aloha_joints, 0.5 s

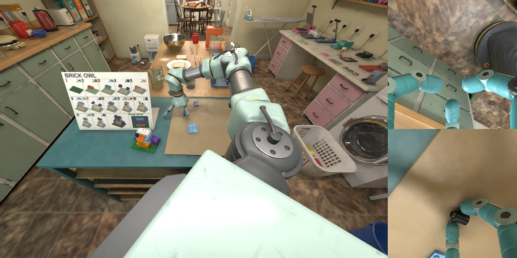R joints 93 64 -115 86 -116 88 -51, 460 -491 883, -8 -9 -99, -67 -73 12, 91, tips 0 -118 121, 18 10 146, -18 11 146. L joints 123 79 -108 117 -122 126 -84, 360 425 1093, -1 0 -100, 21 -98 0, 27, tips 0 22 133, 18 -11 133, -18 -10 133. Torso joints 402. Base. Head -54 50. Camera 70 -62 1432, 38 -52 -77, -81 -59 0
[2.155, 1.381, -1.878, 2.044, -2.127, 2.199, -1.468, 0.19, 0.000, 0.022, 0.133, 0.018, -0.011, 0.133, -0.018, -0.010, 0.133, 1.625, 1.119, -2.014, 1.502, -2.025, 1.532, -0.894, 0.64, 0.000, -0.118, 0.121, 0.018, 0.010, 0.146, -0.018, 0.011, 0.146, 0.402, 0.000, 0.000, 0.000, -0.941, 0.873]

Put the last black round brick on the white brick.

[2.156, 1.381, -1.878, 2.045, -2.128, 2.200, -1.468, 0.19, 0.000, 0.022, 0.133, 0.018, -0.010, 0.133, -0.018, -0.011, 0.132, 1.627, 1.119, -2.013, 1.502, -2.026, 1.532, -0.894, 0.60, 0.000, -0.117, 0.122, 0.013, 0.008, 0.146, -0.013, 0.008, 0.146, 0.402, 0.000, 0.000, 0.001, -0.941, 0.873]
